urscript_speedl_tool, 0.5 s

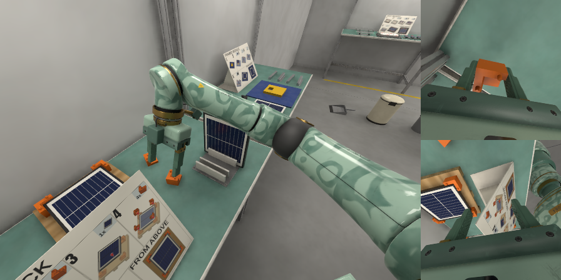R -122 342 293, -19 94 -28, 84 1 -55, 76. L -702 531 11, 0 100 1, 100 0 -7, 50. Base. Camera 616, 0 66 75, 100 0 0

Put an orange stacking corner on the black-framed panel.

speedl(in_tool([0.000, 0.000, 0.000, 0.00, 0.00, 0.00]), a=5) # right
rq_move(80) # right
speedl(in_tool([0.208, 0.084, -0.032, 0.00, -0.01, -0.77]), a=5) # left
rq_move(163) # left
set_base([0.000, 0.000, 0.000])
